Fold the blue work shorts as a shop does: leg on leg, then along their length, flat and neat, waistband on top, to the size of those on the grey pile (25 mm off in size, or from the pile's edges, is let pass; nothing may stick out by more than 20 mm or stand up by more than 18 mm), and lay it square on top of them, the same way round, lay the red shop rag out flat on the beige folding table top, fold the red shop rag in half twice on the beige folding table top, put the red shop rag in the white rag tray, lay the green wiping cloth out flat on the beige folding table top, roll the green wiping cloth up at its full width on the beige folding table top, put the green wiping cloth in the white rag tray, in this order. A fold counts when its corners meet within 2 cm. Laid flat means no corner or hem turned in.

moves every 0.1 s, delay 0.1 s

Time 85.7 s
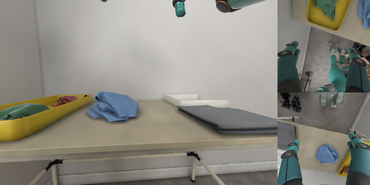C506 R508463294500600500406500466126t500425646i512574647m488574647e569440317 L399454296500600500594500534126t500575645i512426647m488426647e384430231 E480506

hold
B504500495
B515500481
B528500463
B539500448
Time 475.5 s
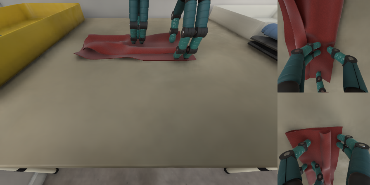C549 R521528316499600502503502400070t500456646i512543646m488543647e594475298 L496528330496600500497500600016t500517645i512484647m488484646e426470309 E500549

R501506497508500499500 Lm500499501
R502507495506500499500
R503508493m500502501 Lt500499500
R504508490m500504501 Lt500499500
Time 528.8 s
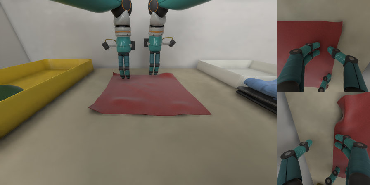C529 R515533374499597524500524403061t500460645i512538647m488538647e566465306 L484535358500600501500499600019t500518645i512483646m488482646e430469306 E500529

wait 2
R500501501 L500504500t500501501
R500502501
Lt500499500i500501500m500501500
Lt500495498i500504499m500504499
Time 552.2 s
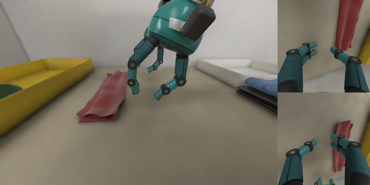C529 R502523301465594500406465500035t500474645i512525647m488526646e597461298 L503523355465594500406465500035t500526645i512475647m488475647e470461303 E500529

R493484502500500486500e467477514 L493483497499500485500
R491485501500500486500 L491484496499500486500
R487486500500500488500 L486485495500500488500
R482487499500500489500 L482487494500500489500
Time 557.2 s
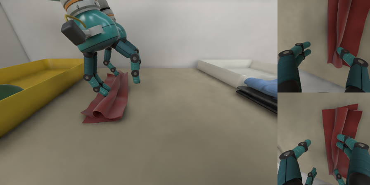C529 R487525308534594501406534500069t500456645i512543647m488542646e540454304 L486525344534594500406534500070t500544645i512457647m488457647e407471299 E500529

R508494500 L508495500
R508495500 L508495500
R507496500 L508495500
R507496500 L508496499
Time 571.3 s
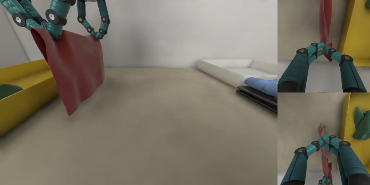C529 R462495299500600500400500500000t500492645i512504647m488503647e536441304 L461495351500600500400500500000t500509646i512494647m488493647e407449302 E500529

hold
hold
hold
hold
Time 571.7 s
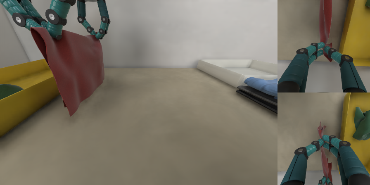C529 R462495299500600500400500500000t500492645i512504647m488503647e536441304 L461495351500600500400500500000t500509646i512494647m488493647e407449302 E500529

hold
hold
hold
hold
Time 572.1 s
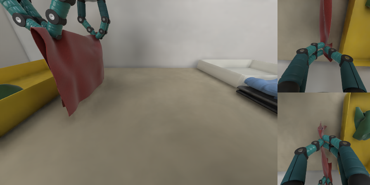C529 R462495299500600500400500500000t500492645i512504647m488503647e536441304 L461495351500600500400500500000t500509646i512494647m488493647e407449302 E500529

R501503500 L501505501
R502508500 L502510501
R505512500 L504514501
R508514500500500501500 L507515500
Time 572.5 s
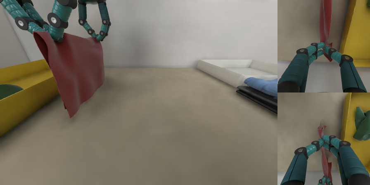C529 R462497299500600500400500500000t500492645i512504647m488503647e536441304 L462497352500600500400500500000t500509646i512494647m488493647e407450302 E500529

R512514499500500502500 L511515500499500501500
R516512499500500503500 L514514500499500502500
R519511500500500504500e525505505 L518513500500500504500
R519511500500500504500 L519512501501500504500e521501507
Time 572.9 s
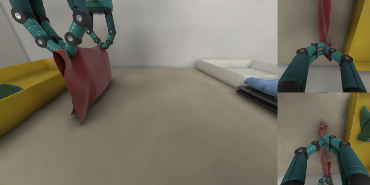C529 R467503299497600500400497500000t500492645i512504647m488503647e543445306 L466504352498600499400498500000t500509646i512494647m488493647e411453304 E500529

R519512500500500504500 L519512500500500504500
R518512500500500505500 L517513500500500505500
R518516500499500505500 L516517500500500506500
R517514501500500505500 L516513501501500505500
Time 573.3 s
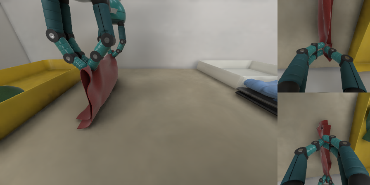C529 R476511296490599501401490500000t500492645i512504647m488503647e556450305 L475512349491600499400491500000t500509646i512494647m488493647e421457304 E500529

R516514500500500506500 L516512500501500505500
R516514499500500506500 L515512500500500506500
R517515499500500506500 L514512500500500507500
R517516500499500506500 L515512500500500507500
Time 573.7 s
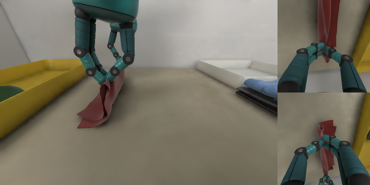C529 R483517297481598501402481500000t500492645i512504647m488503647e568456305 L482518349483598499402483500000t500509646i512494647m488493647e431459306 E500529

R517515500499500507500 L515513500500500507500
R517514500500500508500 L515513500501500508500
R517514500500500509500 L515513500501500509500
R518515500500500510500 L515513501500500510500
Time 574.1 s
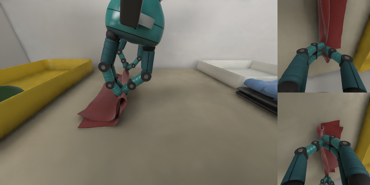C529 R490523297471596500404471500000t500492645i512504647m488503647e582463302 L488524349471596499404471500000t500509646i512494647m488493647e444462306 E500529

R517515500500500510500 L515513500500500510500
R515513500500500509500 L514512500500500509500
R511510499500500507500 L510510500500501507500
R508507499500500505500 L507507500501501505500
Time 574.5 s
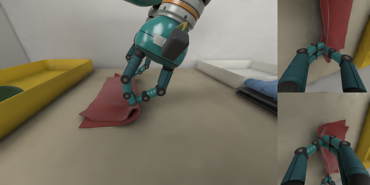C529 R497529297457590500410457500000t500492645i512504647m488503647e597470296 L494529349458591499409458500000t500509646i512494647m488493647e461466303 E500529

R504504500500500503500 L503503501501500503500
L501501501
R500500499
R500500499
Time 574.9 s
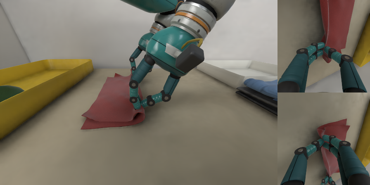C529 R499531297452588500412452500000t500492645i512504647m488503647e601472293 L496531349453588500412453500000t500509646i512494647m488493647e467468301 E500529

hold
L500500500
Rt500514493
Rt500507496i500496497m500496497 Lt500491495i500505496m500505496
Rt500494499i500509499m500510499 Lt500505499i500492499m500493499
Rt500484500i500518500m500519500 Lt500515500i500483500m500484500
Rt500482501i500520500m500520500 Lt500517500i500482500m500483500
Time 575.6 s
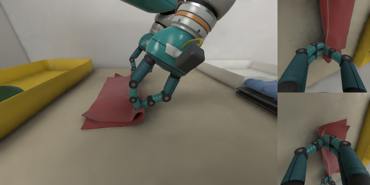C529 R499531296452588500412452500000t500492644i512506646m488505646e601472293 L496531349453588500412453500000t500509645i512493646m488492646e467468301 E500529

Rt500487501i500514501m500514501 Li500487501m500487501
Lt500505500i500494500m500494500
Rt500499500
hold
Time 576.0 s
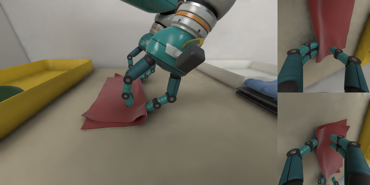C529 R499531296452588500412452500032t500475645i512524647m488524647e601472293 L496531349453588500412453500032t500525645i512476647m488476646e467468301 E500529

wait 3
R503496500500501498500 L504496500500500499500
R506492501500501496500 L507492499499500497500
R506488501500500494500 L506489499500500494500
R504487501500500492500 L503488500500500492500
